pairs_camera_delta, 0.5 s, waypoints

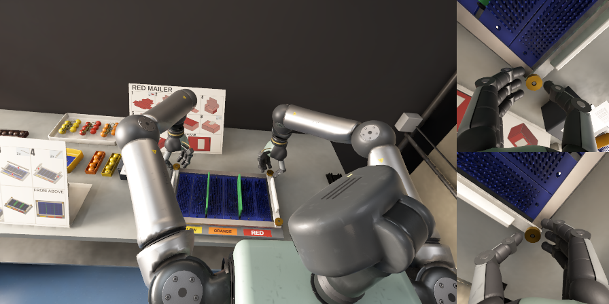R 178 78 1056, -10 78 62, -64 -52 56, 38, tips 0 -27 144, 23 22 146, 0 29 146, -23 22 146. L -211 48 1027, -11 79 61, -75 34 -57, 37, tips 0 28 144, 23 -22 146, 0 -27 147, -23 -22 146. Base. Camera 806, 11 -72 -68

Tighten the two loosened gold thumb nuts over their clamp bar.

R: position x=+1 y=+1 z=+0 rotation rx=+5.8 ry=-42.2 rz=-33.2 grip=-5 thumb thumb_x=+0 thumb_y=+1 thumb_z=+0 index index_x=+0 index_y=+2 index_z=+0 middle middle_x=+0 middle_y=-4 middle_z=+0 ring ring_x=+0 ring_y=+2 ring_z=+1 | L: position x=-1 y=+1 z=-1 rotation rx=+6.8 ry=-49.0 rz=-37.8 grip=-4 thumb thumb_x=+0 thumb_y=-2 thumb_z=+0 index index_x=+0 index_y=-2 index_z=+0 middle middle_x=+0 middle_y=+2 middle_z=+0 ring ring_x=+0 ring_y=-2 ring_z=+0 | base forward=+0 left=+0 turn_left=+0.0
